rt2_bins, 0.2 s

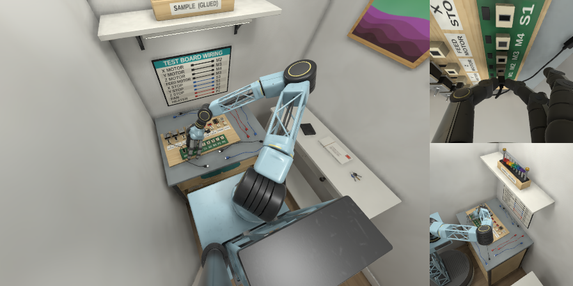R 534 153 78, -8 51 -85, -100 -4 7, 8, tips 0 -17 175, 30 94 176, 0 15 178, -30 95 176. Base. Camera 4 177 900, 50 -20 -84, -37 -93 0

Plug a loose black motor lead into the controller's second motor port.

0 128 128 126 128 128 128 255 128 128 128 128 128 128 128 128 128 128 128 128 128 128 128
